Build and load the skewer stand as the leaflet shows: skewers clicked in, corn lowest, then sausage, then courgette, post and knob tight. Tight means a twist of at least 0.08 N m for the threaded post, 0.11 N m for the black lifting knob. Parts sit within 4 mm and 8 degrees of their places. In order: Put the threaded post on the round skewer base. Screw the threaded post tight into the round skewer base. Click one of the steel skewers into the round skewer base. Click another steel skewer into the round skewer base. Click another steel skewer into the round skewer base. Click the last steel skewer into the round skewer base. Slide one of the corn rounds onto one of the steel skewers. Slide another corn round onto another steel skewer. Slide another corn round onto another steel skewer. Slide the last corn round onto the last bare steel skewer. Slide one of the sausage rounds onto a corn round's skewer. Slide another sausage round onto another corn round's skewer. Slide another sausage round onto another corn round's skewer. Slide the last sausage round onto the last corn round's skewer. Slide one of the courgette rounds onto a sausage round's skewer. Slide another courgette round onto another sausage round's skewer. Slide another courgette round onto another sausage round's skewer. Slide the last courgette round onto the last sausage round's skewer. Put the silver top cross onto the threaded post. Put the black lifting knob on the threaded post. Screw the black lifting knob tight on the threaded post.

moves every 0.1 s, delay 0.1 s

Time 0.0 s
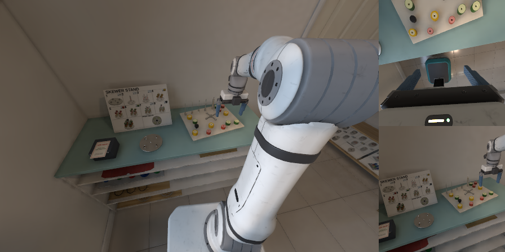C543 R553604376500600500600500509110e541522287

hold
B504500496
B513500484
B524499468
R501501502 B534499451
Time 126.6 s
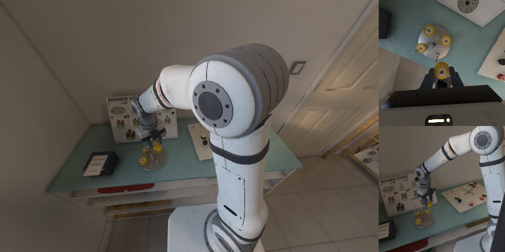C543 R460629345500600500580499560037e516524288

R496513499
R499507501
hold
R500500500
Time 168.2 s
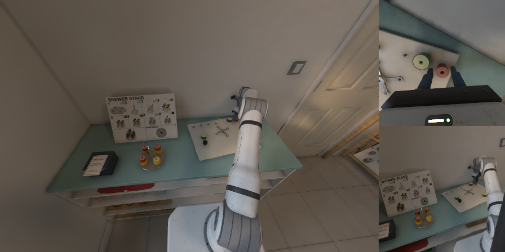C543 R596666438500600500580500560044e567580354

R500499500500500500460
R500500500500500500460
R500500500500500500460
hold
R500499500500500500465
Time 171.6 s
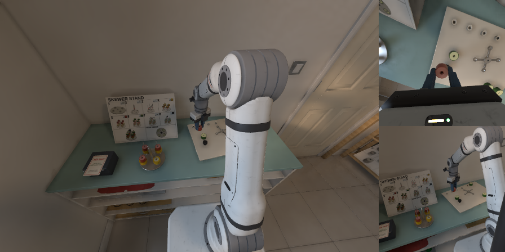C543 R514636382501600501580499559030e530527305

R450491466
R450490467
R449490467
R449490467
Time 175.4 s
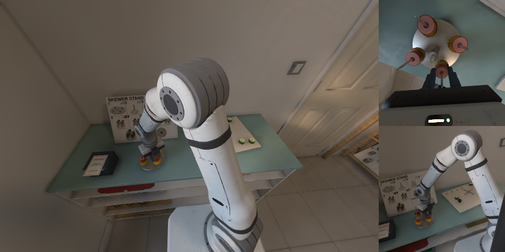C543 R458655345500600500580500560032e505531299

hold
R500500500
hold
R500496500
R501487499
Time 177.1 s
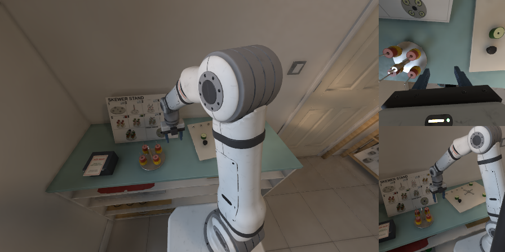C543 R488638366500600499598500520062e522526299

R548509536501518499500
R549508535501516499500
R549508535500512499500
R549508535
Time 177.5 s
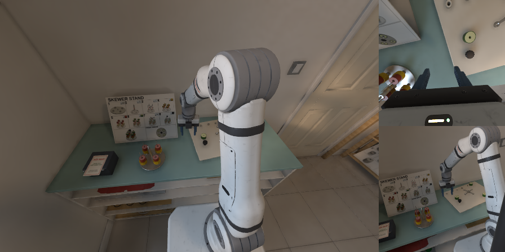C543 R505641378500600500600500498062e526528306

R546513533
R539524528
R530532521501500500500
R517533513
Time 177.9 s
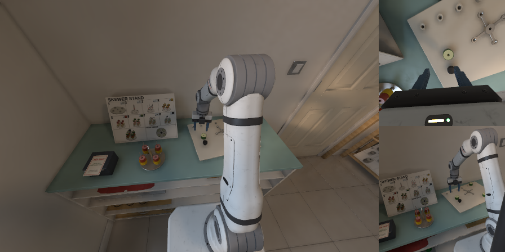C543 R523646391500600499600500493062e532533317

R507528506
R501521501
R500514500
hold
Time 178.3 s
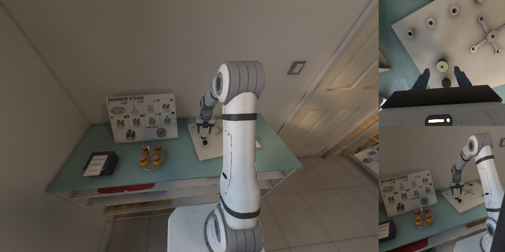C543 R528658394500600500600500493062e533538325

hold
hold
hold
R500507500500500500491
R500513500
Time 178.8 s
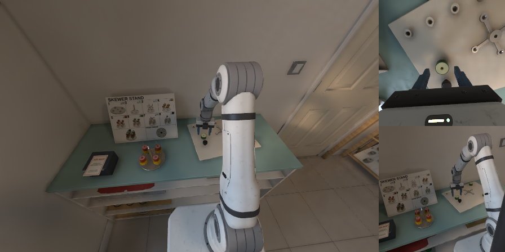C543 R528660394500600500600500493062e533539326

R500515499
R500511499
R500506500
hold
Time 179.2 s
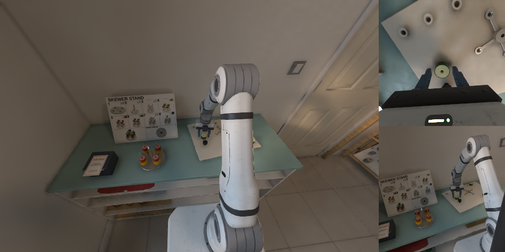C543 R528665394500600500600500493053e533541328

hold
R500500499500500500460
R500500499500500500460
R500500500500500500460
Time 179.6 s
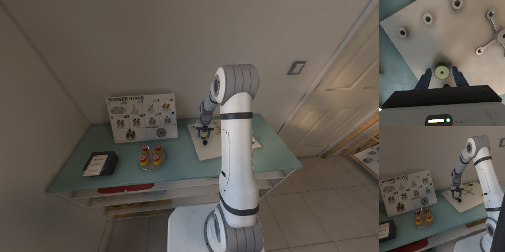C543 R528665394500600500600500493053e533541329

R500499500500500500460
R500500500500500500460
R500500500500500500490
R500500500500500500490
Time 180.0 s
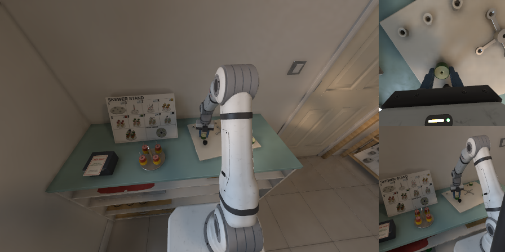C543 R528665394500600500600500493036e533541329

R500500500500500500490
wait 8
R500490500
R499478499
R493464497500498500500
R484459494500495500500
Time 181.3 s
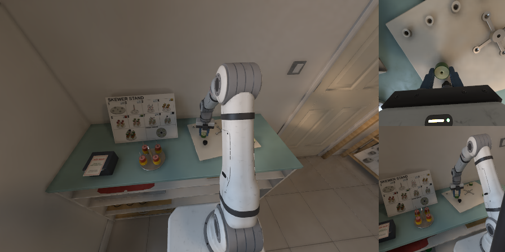C543 R527658394500600500600500493036e533538324

R470464490500491500500
R458474485500488500500
R451482482499485500500
R449485481499484500500
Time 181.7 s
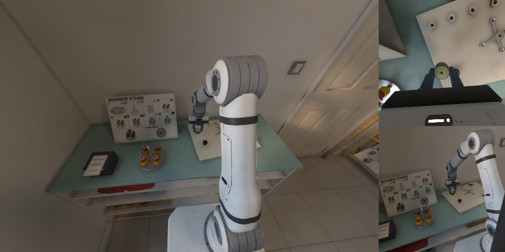C543 R512646389500600500600500509036e527533315

R448486481500483500500
R448486481500482500500
R448485481500482501500
R448486481499482501500
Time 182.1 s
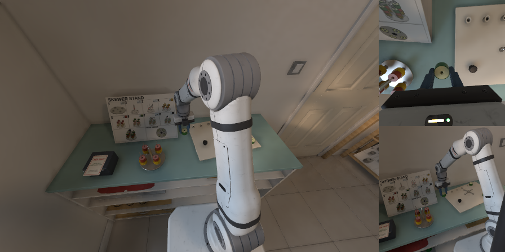C543 R491640381501600500594499533036e520531309

R447485481500483501500
R447485480500484500500
R448485481500486500500
R449486481499487500500
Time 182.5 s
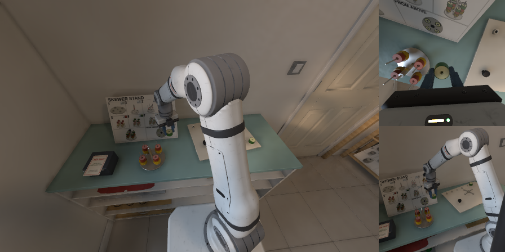C543 R472635374501600500586499552036e515530306

R448486481499491501500
R448486481
R450490482500499501500
R455496484
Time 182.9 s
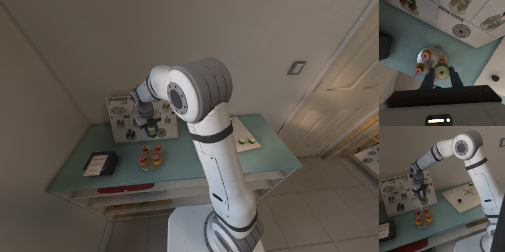C543 R449629366500600500580500560036e505532303

R467505488
R480512492
R491514497
R497512499
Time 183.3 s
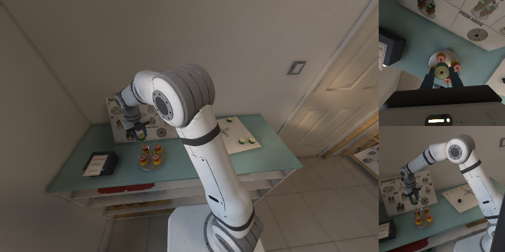C543 R439633362500600500580500560036e499535304

R500507500
hold
hold
R500500500
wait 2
R500506500
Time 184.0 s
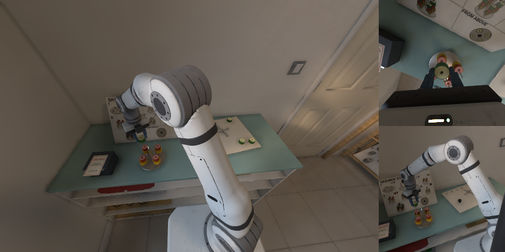C543 R439635362500600500580500560036e499535304

R500514500
R500522500
R500526500
R500525500
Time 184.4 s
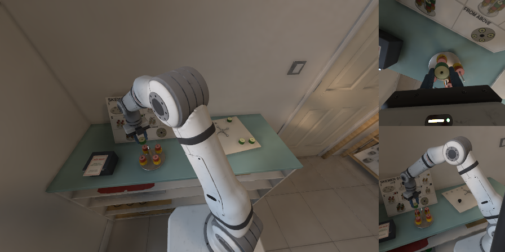C543 R439640362500600500580500560036e498536305

R500522500
R501516500
R501511500
R500505500
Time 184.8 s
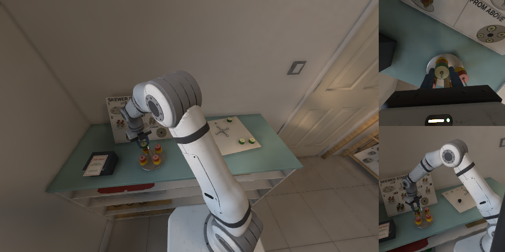C543 R439649362500600500580500560036e495539308

R500504500
hold
hold
R500500500
hold
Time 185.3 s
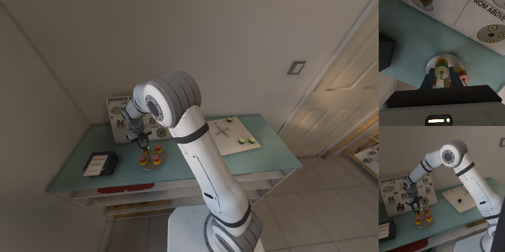C543 R439649362500600500580500560036e495539308

hold
hold
R500500500500500500514
hold
hold
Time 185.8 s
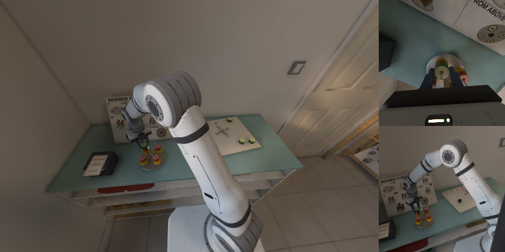C543 R439649362500600500580500560046e495539308

hold
R500496500
R500488500
R501476501
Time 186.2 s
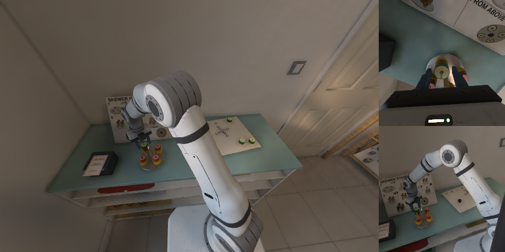C543 R439647362500600500580500560050e495539308

R504465501500502500500
R512464502500504500512
R527475504500507500500
R543489506500510499500
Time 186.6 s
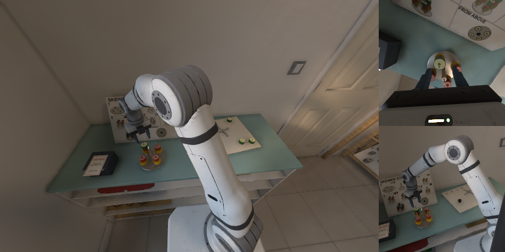C543 R442636363500600500582500557056e499535305

R554499507500512499500
R558503507500514500500
R559504508500515500500
R559503509500516500500
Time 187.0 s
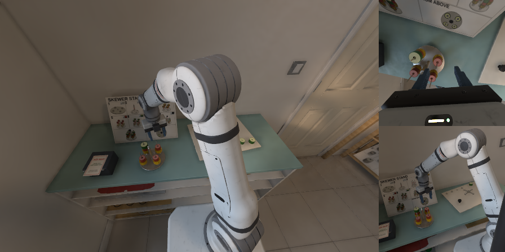C543 R466635366499600500592501540062e513529301

R559504508500517499500
R560504507500518499500
R560505508500518499500
R560505509500518500500
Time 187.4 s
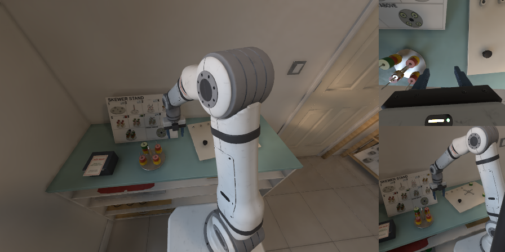C543 R487637369500600500598500519062e520527300

R560505508500518499500
R559504508500519499500
R559504508500519499500
R559505509500518499500
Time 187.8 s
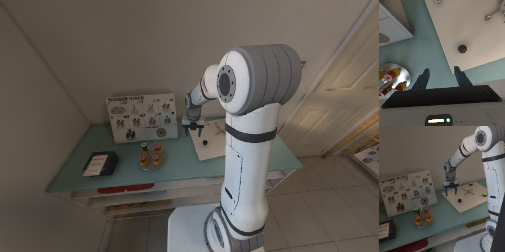C543 R511639372500600500600500493062e529525299

R559505509500517499500
R558504509500517499500
R559504509500517500500
R559504509501516499500
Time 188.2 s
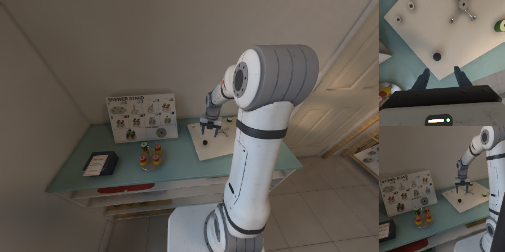C543 R538641376499600500594500466062e538526302

R559504509500514499500
R559504509500513499500
R559505510500511499500
R559505510500509499500
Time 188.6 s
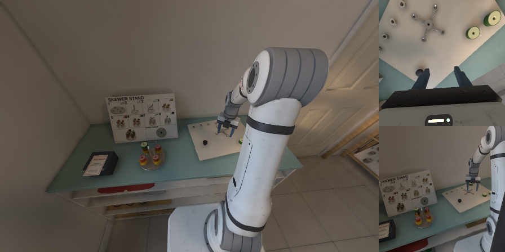C543 R562643379500600500586500449062e546528307

R560505510
R558510509
R550521507
R536529506
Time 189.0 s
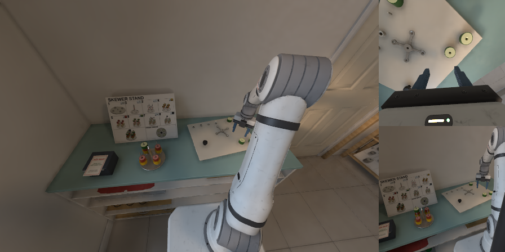C543 R582646382500600500584500446062e554532312

R521531504
R509527502
R502520500
R499513500
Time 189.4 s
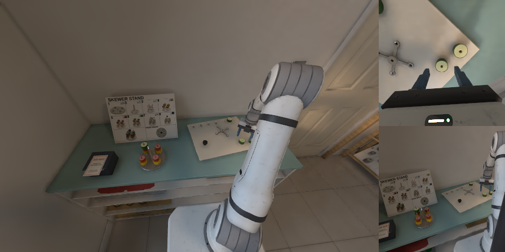C543 R590658384500600499584500446062e562538320

R499506500
hold
hold
R500507500500500500491
R499513500
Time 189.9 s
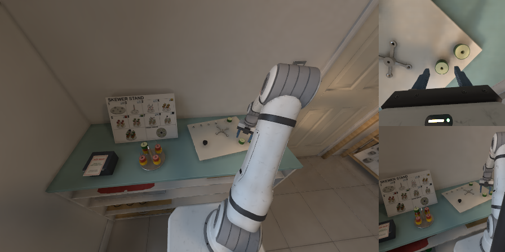C543 R590660384500600500584500446062e562539321

R499515500
R499511500
R500506500
hold
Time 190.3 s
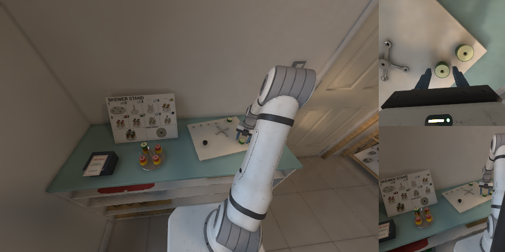C543 R590665384500600500584500446053e563541324

hold
R500499500501500500460
R500500500501500500460
R500500500500500500460
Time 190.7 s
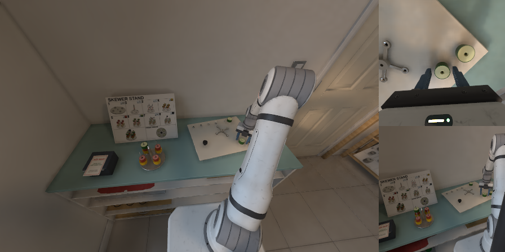C543 R590665384500600500584500446053e563541323

R500500500500500500460
R500500500500500500462
hold
hold
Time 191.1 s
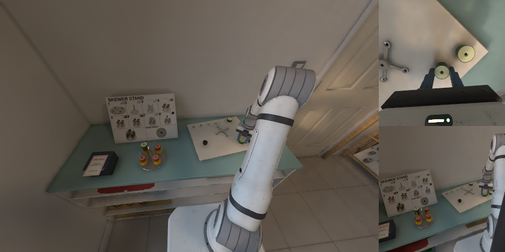C543 R590665384500600500584500446037e563541323

hold
R500489500
R499476500
R492464499500499500500
R482460497500498500500
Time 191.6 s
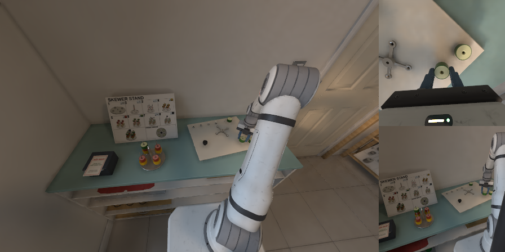C543 R589658384500600500584500446037e561538319

R466467495500496500500
R453477493500494500500
R445486491499493500500
R443488491499492501500
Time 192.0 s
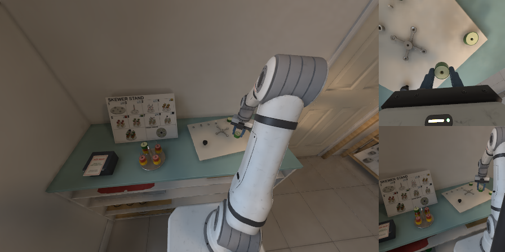C543 R572647381501600500588499453037e551531311

R443489490500492501500
R442489491500491501500
R443489490500491501500
R443489490500490501500
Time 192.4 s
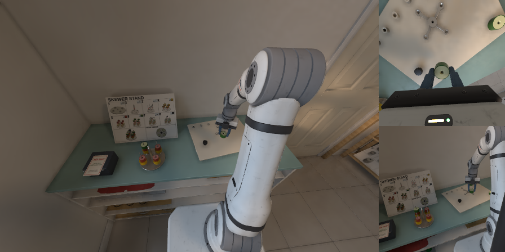C543 R552643378501600500593500462037e543528306

R443489490500490501500
R442490490500490500500
R442490491499491500500
R442490491499491501500
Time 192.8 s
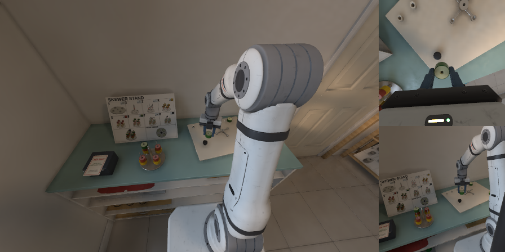C543 R526638373501600500597499476037e534525299

R442490491500491501500
R442490492500491501500
R442490492500492501500
R443490492500492501500
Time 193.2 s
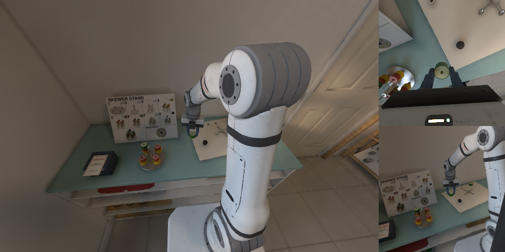C543 R505635370501600500599499487037e529524297

R443490492500493501500
R442490491500494501500
R442490492499495500500
R442490492
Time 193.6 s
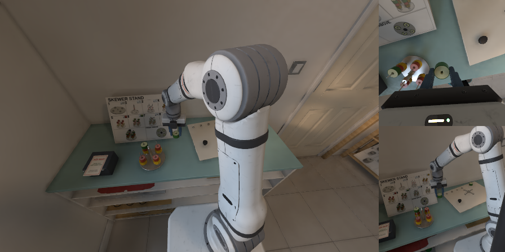C543 R479630366501600500600499497037e520526296

R445494492500499501500
R451499493
R464506495
R476512497
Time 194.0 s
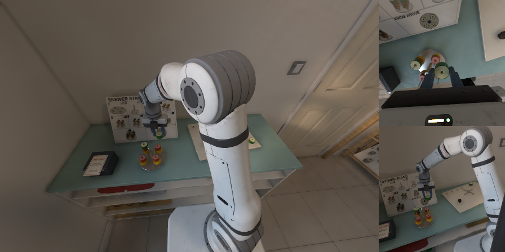C543 R461629363500600500600500498037e514528298

R489515499
R496513500
hold
hold
